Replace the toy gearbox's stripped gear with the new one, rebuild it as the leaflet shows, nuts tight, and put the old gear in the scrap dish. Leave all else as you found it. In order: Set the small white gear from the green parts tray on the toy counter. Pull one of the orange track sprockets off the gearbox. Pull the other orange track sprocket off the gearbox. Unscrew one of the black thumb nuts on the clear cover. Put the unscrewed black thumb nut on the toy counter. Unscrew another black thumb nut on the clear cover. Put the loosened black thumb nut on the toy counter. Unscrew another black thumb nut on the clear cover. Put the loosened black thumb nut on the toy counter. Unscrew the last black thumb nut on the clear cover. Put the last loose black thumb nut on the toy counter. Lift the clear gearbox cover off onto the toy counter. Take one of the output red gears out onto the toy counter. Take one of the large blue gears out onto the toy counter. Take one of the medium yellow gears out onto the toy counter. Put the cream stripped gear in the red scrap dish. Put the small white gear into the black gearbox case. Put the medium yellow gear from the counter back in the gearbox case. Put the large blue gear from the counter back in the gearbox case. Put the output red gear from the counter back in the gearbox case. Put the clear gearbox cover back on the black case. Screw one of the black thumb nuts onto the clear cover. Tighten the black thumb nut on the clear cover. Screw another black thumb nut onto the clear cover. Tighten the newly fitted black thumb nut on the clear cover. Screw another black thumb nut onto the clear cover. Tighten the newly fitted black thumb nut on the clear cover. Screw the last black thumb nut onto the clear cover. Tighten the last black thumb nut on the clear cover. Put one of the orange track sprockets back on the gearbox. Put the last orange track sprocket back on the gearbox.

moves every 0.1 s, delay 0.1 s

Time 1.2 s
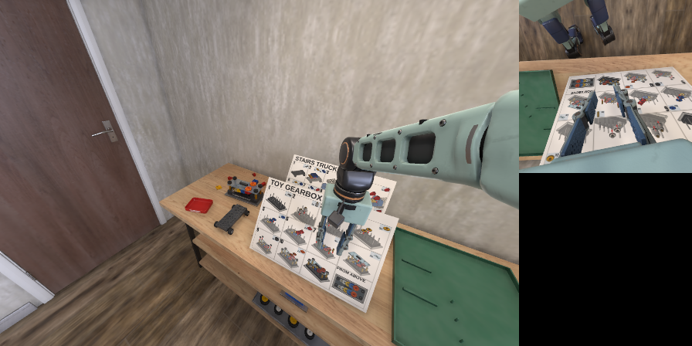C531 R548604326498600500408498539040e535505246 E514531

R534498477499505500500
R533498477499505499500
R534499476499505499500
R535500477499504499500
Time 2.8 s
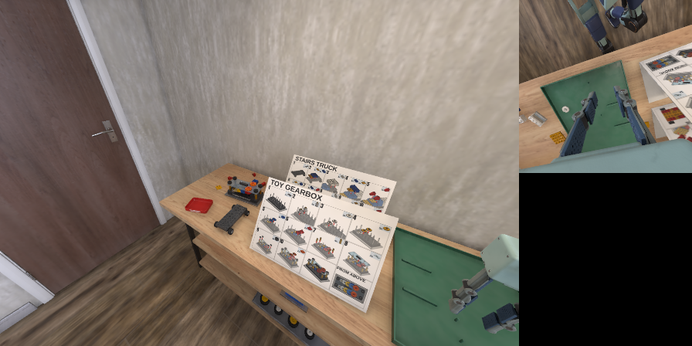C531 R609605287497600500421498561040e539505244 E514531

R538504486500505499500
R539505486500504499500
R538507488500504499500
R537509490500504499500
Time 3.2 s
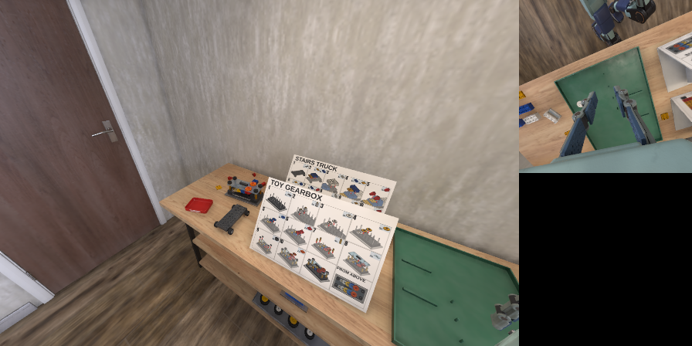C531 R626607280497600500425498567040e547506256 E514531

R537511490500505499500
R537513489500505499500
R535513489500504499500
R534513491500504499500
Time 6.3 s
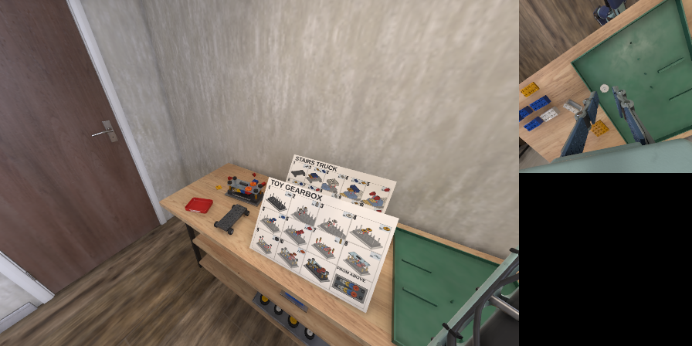C531 R656619272498600501437498577029e575519274 E514531

R504507501500512500500
R504509502500514500500
R504511502500516500500e506508511
R505511502500516500500
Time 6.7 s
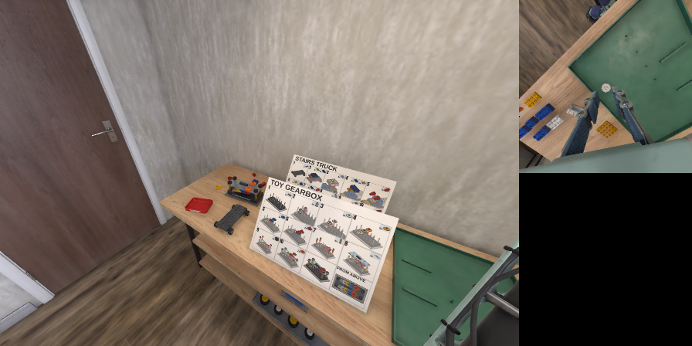C531 R658622272498600501451498587030e577521276 E514531

R505512502500517500500
R506511501500517500500
R505511502500516500500
R504510501500515500500
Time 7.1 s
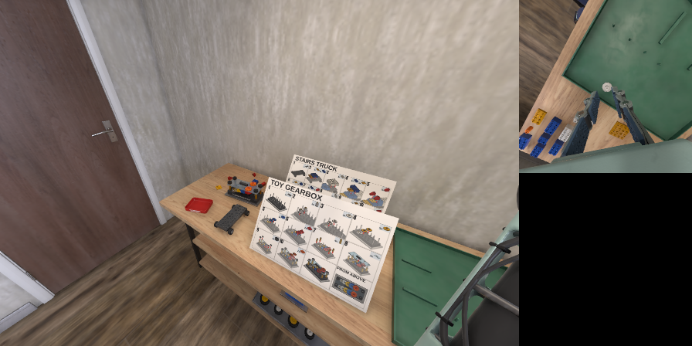C531 R660627273498600501475498597030e581525280 E514531

R503508501500513500500
R503507501500510500500
R502505501500507500500
R501503500500504499500
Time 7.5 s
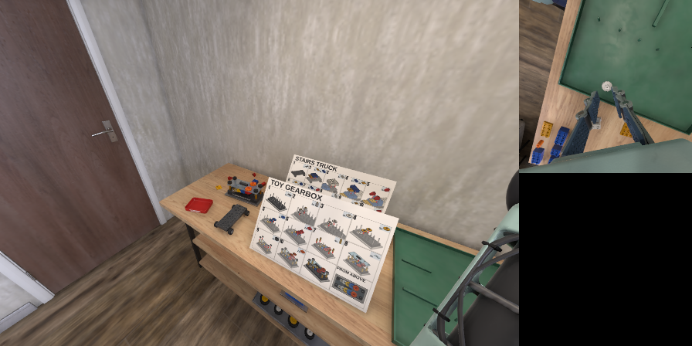C531 R662631274498600502495498600030e583528283 E514531

R500502500
R499501500500500500500
R500500500
hold
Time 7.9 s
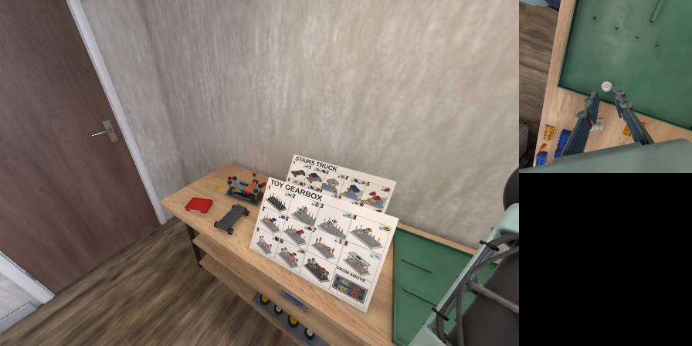C531 R662632274499600502498498600030e583528283 E514531

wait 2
R500501500500501500496
R500501500500503500500
R500503500500505500500
R500504500500508500500
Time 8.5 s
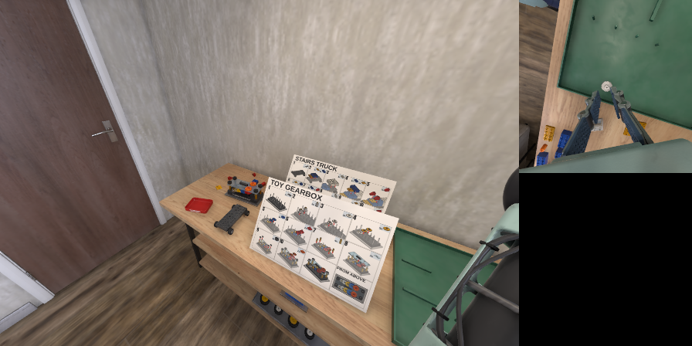C531 R662632274499600502500498600026e583529283 E514531

R501506500500510500500
R502507500500512500500
R502508500500514500500
R501508501500515500500
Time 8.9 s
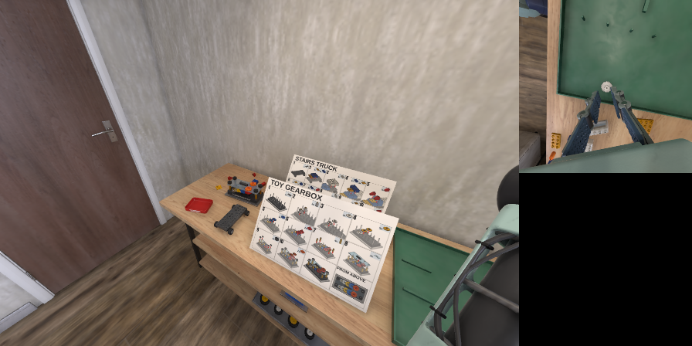C531 R663634274499600502515498599026e584530285 E514531

R500509501500515500500
R501508500500515500500
R501508500500515500500
R501508500500514500500
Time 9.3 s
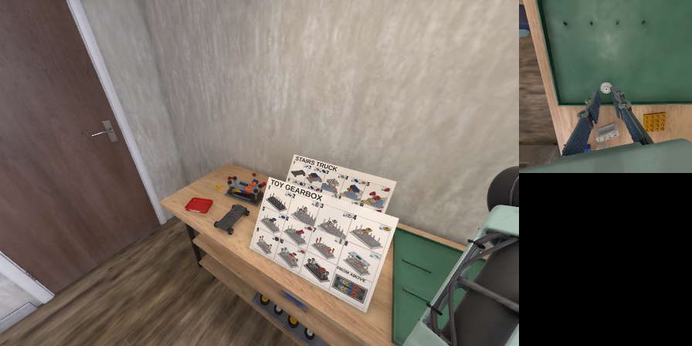C531 R664638275499600502538498593026e586533287 E514531

R501506500500511500500
R501505500500508500500
R500503501500505499500
R500502501500504499500
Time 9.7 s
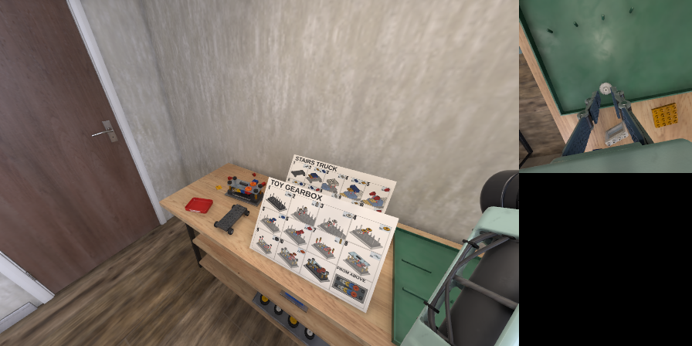C531 R664641275499600502553499585026e587535289 E514531

Re500503504
hold
hold
hold
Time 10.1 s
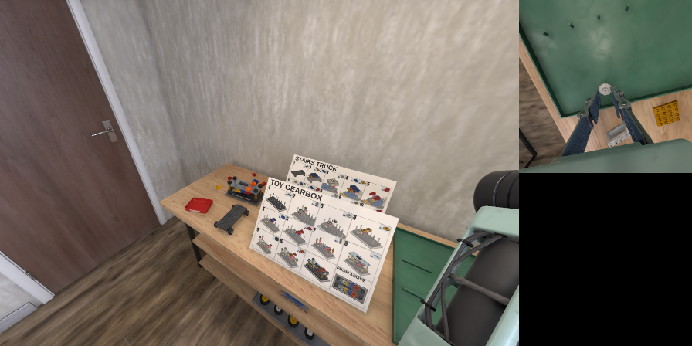C531 R664641275500600502556498583026e587536290 E514531

hold
R500501500
R500503500
R500506500
R499508500
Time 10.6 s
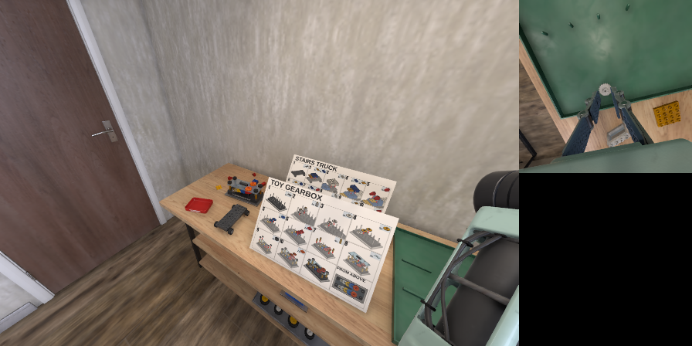C531 R664642275500600502556498583026e587536291 E514531

R499509501
R499509501
R499507500
R500504500
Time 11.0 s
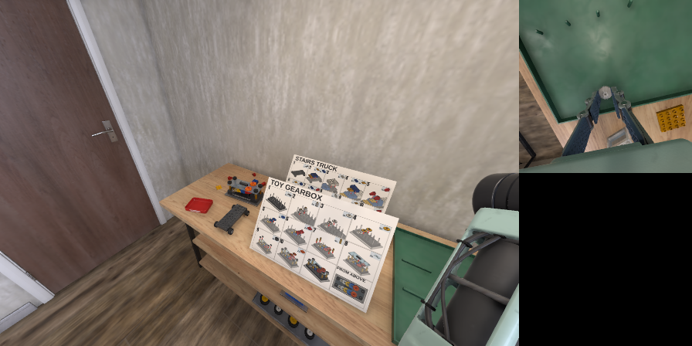C531 R664646275500600502556498583026e588538291 E514531

hold
hold
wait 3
R500499499500500500482
hold
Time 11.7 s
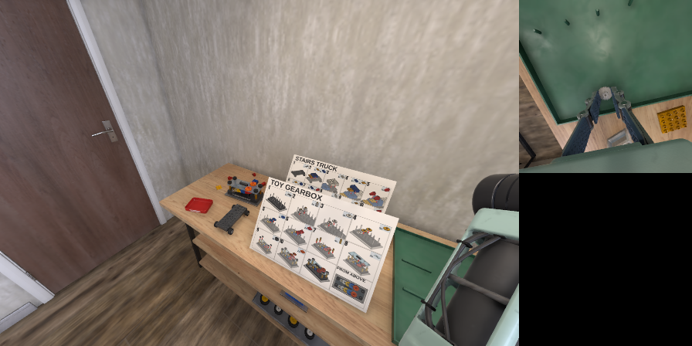C531 R664647275500600502556498583026e588538291 E514531

R500499500
hold
hold
hold
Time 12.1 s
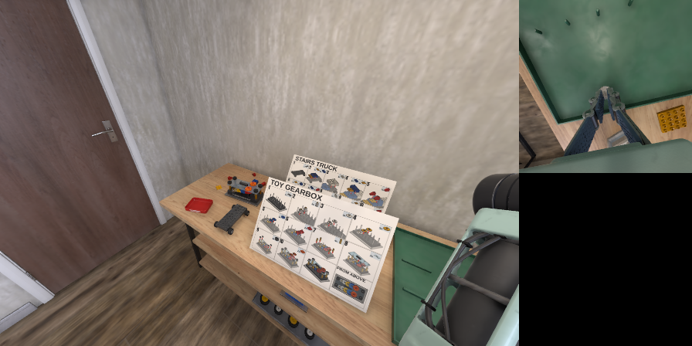C531 R664646275500600502556498583010e588538291 E514531

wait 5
R500497500
R500492500
R501484500
R501477500
R499470501
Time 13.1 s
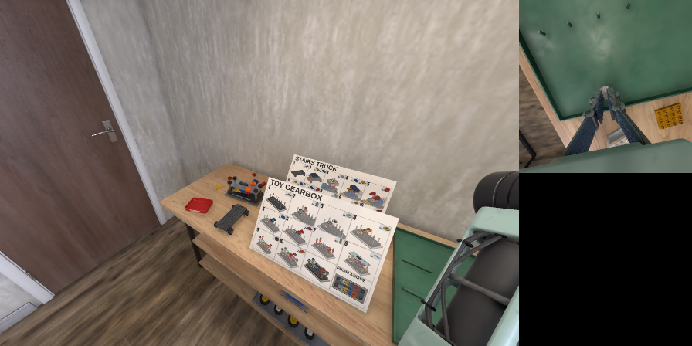C531 R664643275500600502556498583010e587536291 E514531

R497464502500499501500
R488463504500498501500
R478468507500497500500
R471471510500496500500
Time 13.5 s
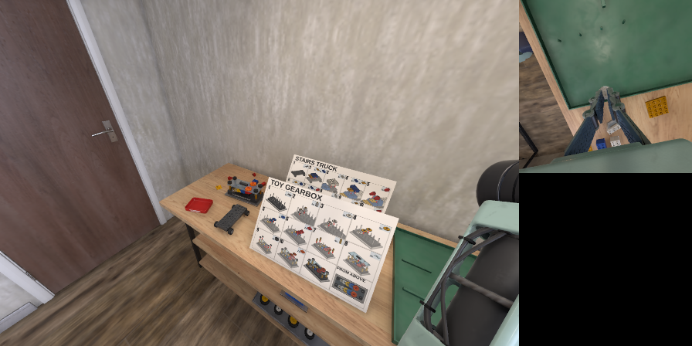C531 R662628276500600502555498584010e581530288 E514531

R468476511500495501500e467480495
R465480512500494501500
R463484512499494501500
R462487512499494501500
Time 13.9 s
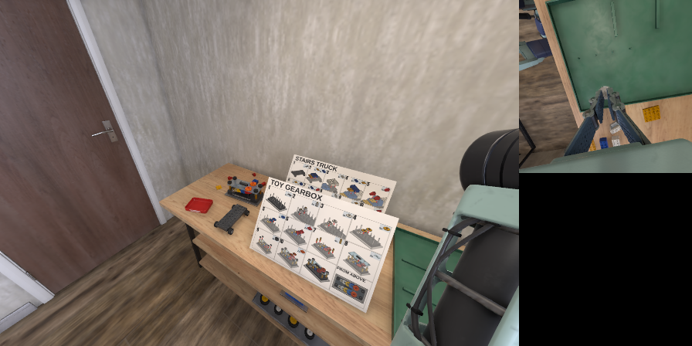C531 R648617281500600503549498587010e565520285 E514531

R461490513500494501500
R460493513500494501500
R460494513500494501500
R460495513500493501500
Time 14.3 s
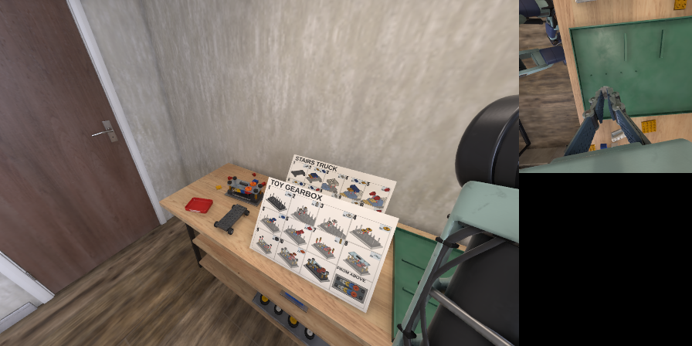C531 R631612287500600502540498591010e550511275 E514531

R460495513500494501500
R461496513500494501500
R464497512500494501500
R470498510500495501500
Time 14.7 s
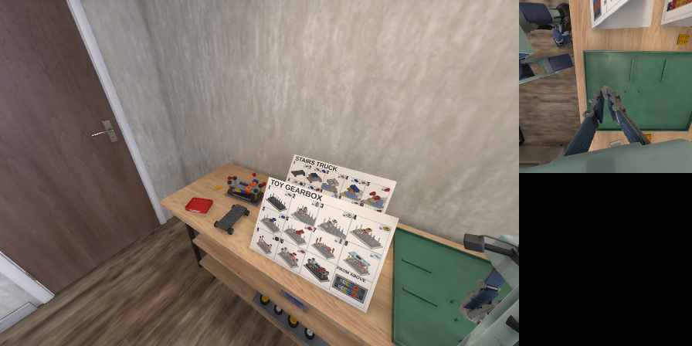C531 R613610293500600502531498595010e542506256 E514531

R476499508500496501500
R483500505
R490500503500498501500
R495500501
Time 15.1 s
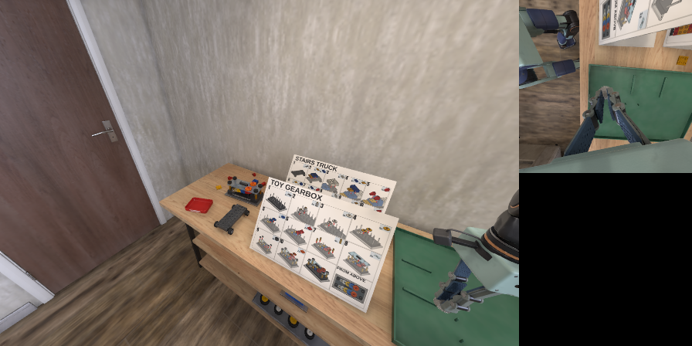C531 R602610297500600502525498597010e543505242 E514531

hold
R500500500
hold
hold
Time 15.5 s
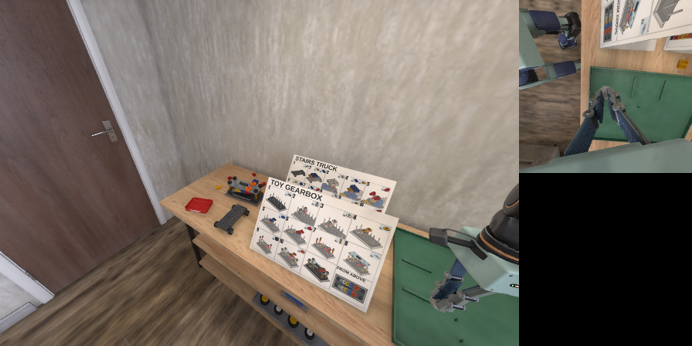C531 R601610297499600502524498597010e543505242 E514531

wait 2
B500502499
B500504499
B501506498
B501508498
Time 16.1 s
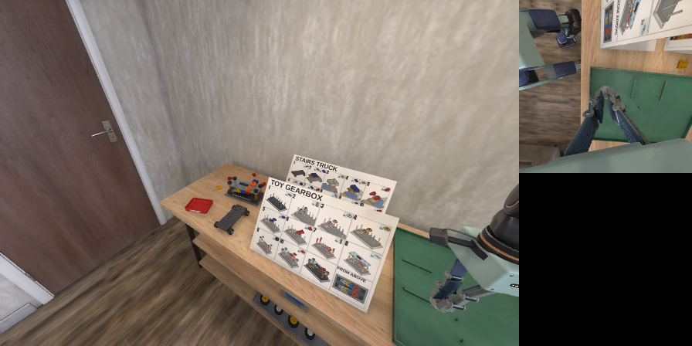C531 R601610297499600502524498597010e543505242 E514531

B501510497
B501512496
B502514496
B502516495
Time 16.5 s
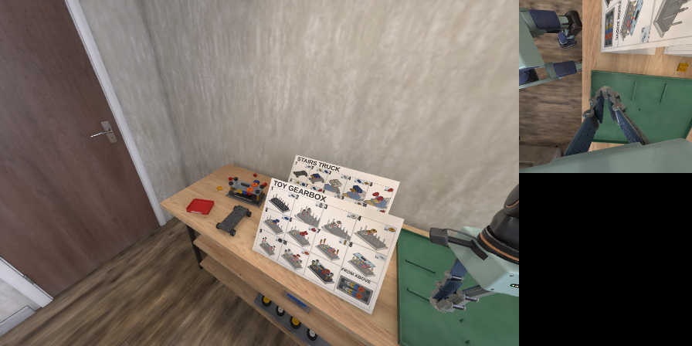C531 R601610297499600502524498597010e543505242 E514531

B502518494
B502520494
B502521494
B502523493
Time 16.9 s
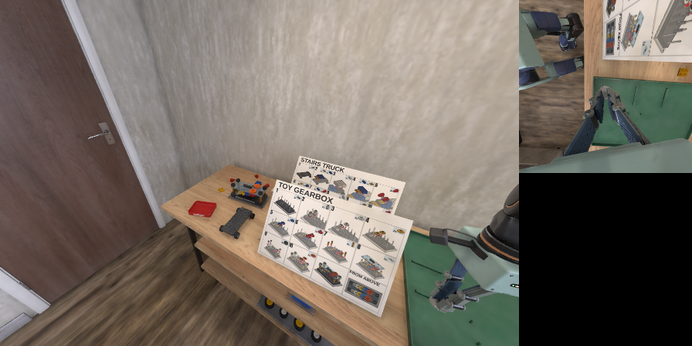C531 R601610297499600502524498597010e543505242 E514531

B503525492
B503526492
B503528492
B503529491
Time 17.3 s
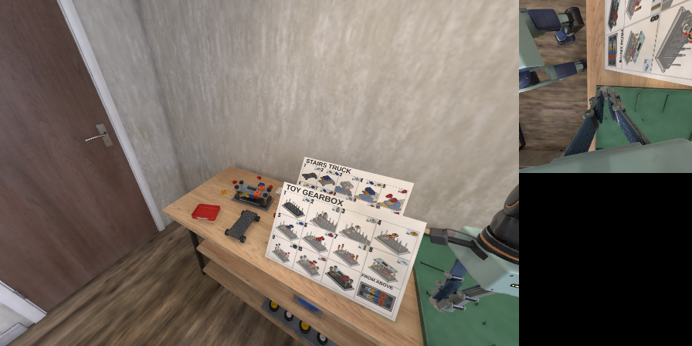C531 R601610297499600502524498597010e543505242 E514531

B504531491
B504532490
B504533490
B504534490
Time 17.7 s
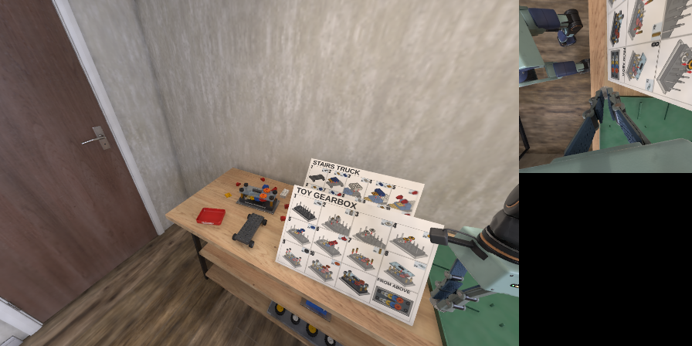C531 R601610297499600502524498597010e543505242 E514531

B504534490
B504535489
B504537488
B504538488
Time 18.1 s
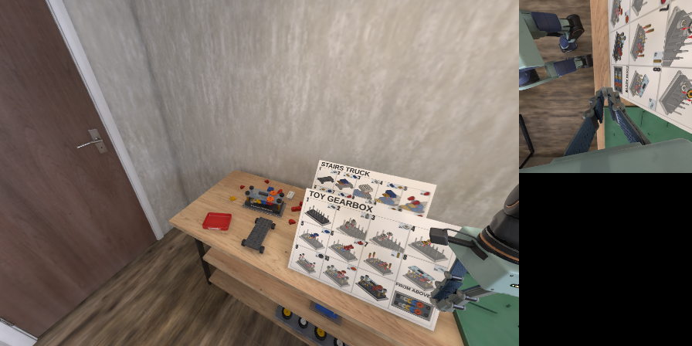C531 R601610297499600502524498597010e543505242 E514531

B504538489
B505539489
B505539488
B505539487
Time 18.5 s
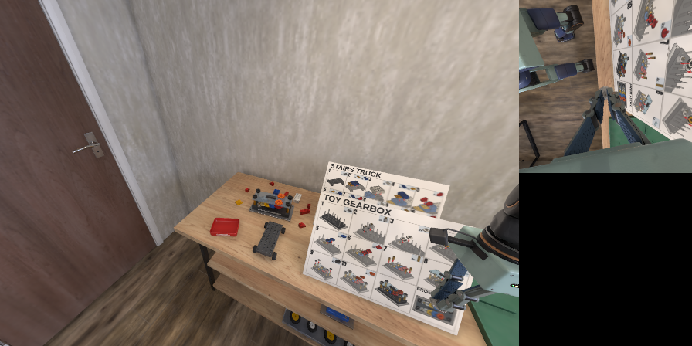C531 R601610297499600502524498597010e543505242 E514531

B504540488
B504540488
B505541488
B505539488
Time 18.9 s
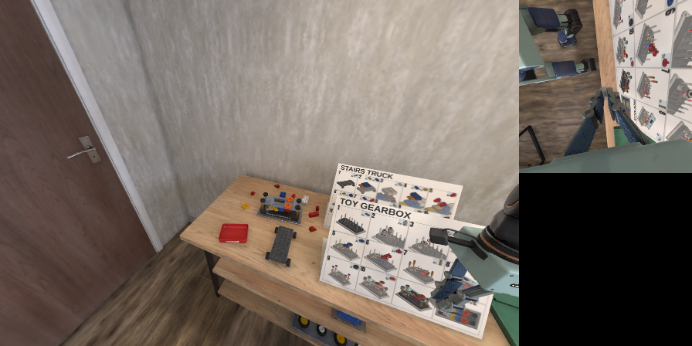C531 R601610297499600502524498597010e543505242 E514531

B504539488
B504539488
B505540488
B505538488
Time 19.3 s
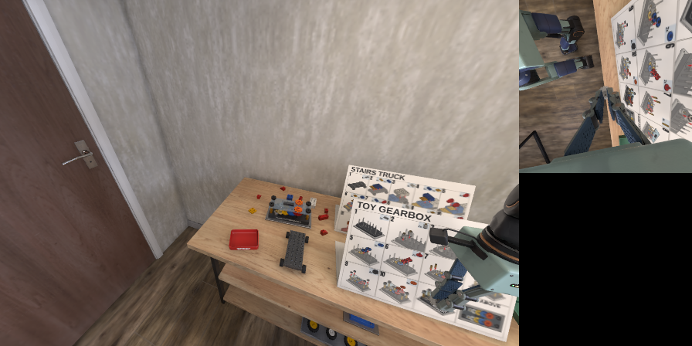C531 R601610297499600502524498597010e543505242 E514531

B504538488
B504537489
B504537489
B504535489
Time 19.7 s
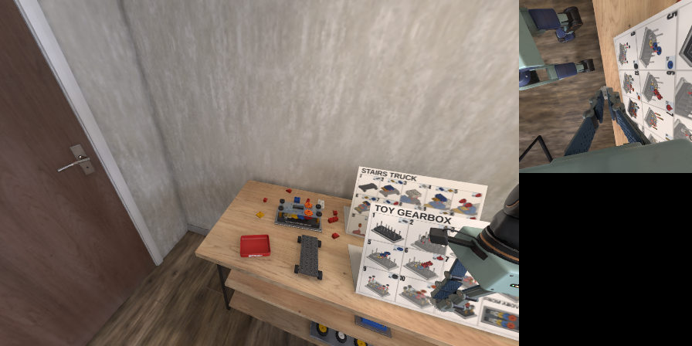C531 R601610297499600502524498597010e543505242 E514531

B504535489
B504533490
B504532490
B503530491
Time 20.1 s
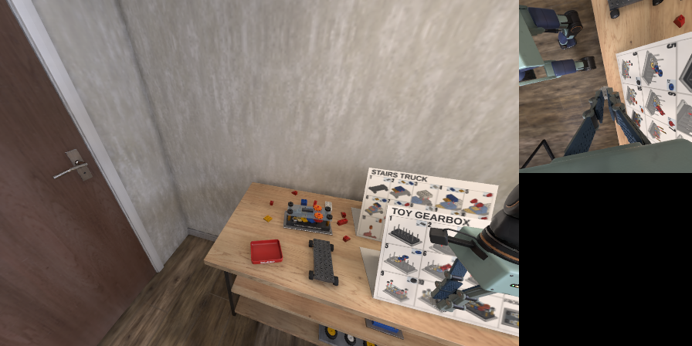C531 R601610297499600502524498597010e543505242 E514531

B503530491
B503529491
B503527492
B503525493
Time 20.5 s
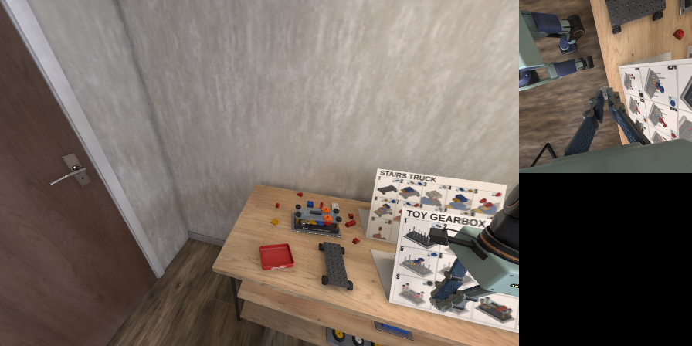C531 R601610297499600502524498597010e543505242 E514531

B503523493
B502521493
B502520494
B502519494
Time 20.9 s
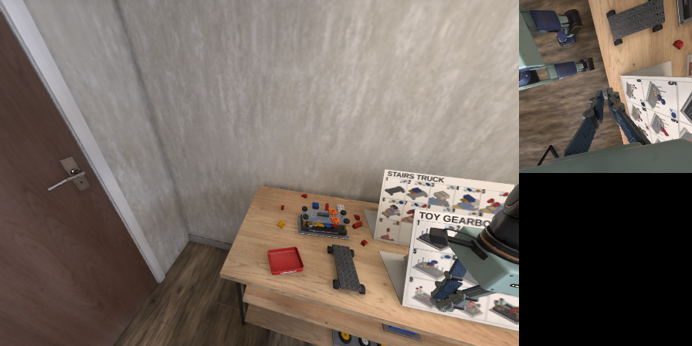C531 R601610297499600502524498597010e543505242 E514531

B502517495
B502514496
B501512496
B501511497
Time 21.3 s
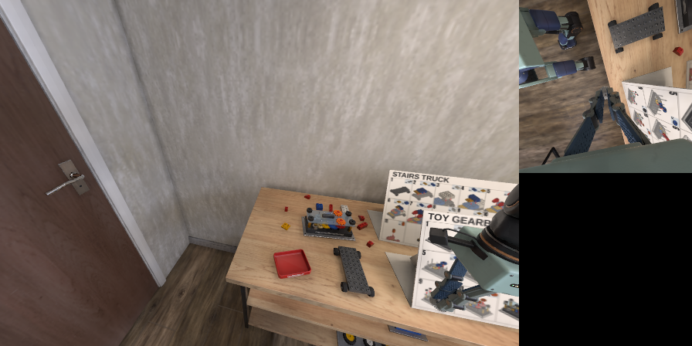C531 R601609297499600502524498597010e543505242 E514531

B501509497
B501507498
B501505499
hold
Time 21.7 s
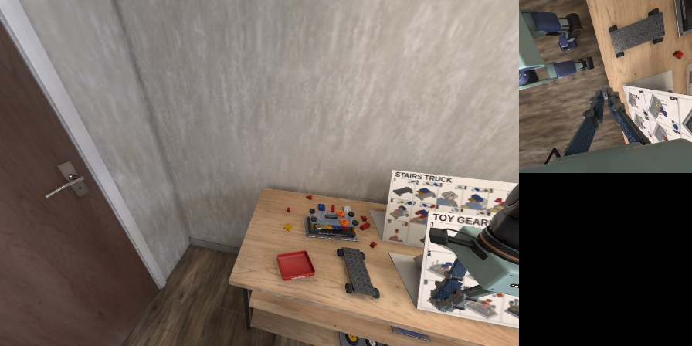C531 R601610297499600502524498597010e543505242 E514531

hold
hold
hold
E499501
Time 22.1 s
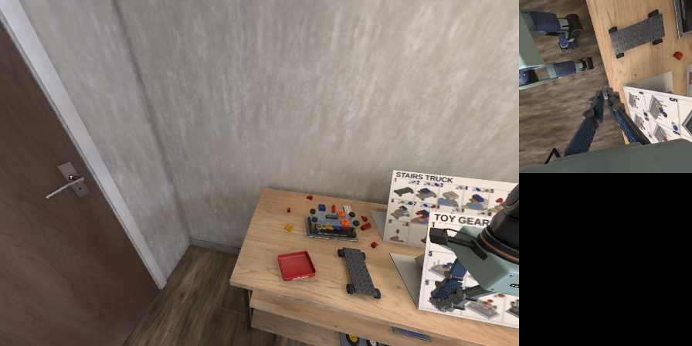C531 R601610297499600502524498597010e543505242 E514531

E486511
E460531
E433552
E421561
E432553
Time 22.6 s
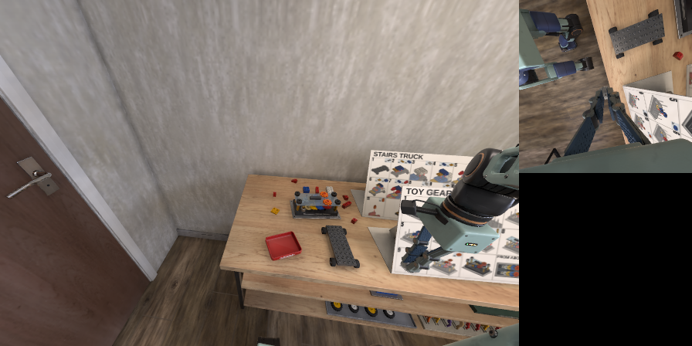C537 R590607312498600502510498599010e541503249 E506537

hold
hold
hold
hold
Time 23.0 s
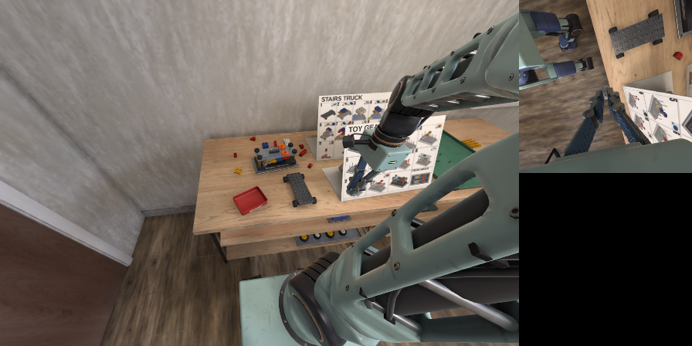C548 R569604334498600502487498599010e535499261 E492548

hold
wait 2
R497500502500499500500
R492499504
R486499507500497500500
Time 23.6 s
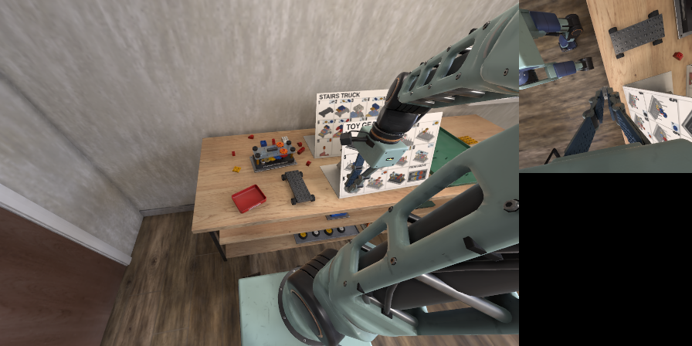C548 R567603335498600502486498599010e535499262 E492548

R481500510500495500500
R474500514500494500500
R468499519500493500500
R465499521500492500500
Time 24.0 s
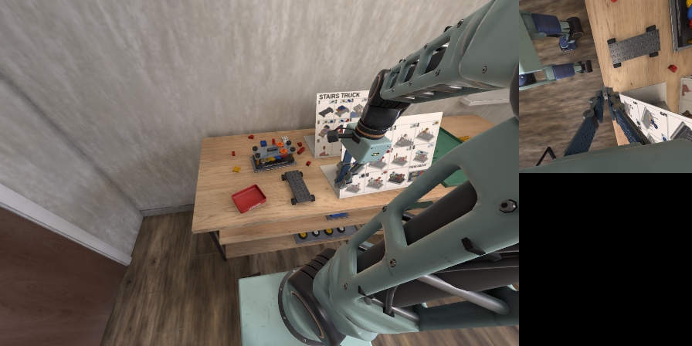C548 R559603339498600501479498598010e533499263 E492548

R463500522500491501500
R464501522500490501500
R465501522501490500500
R464501522501490500500
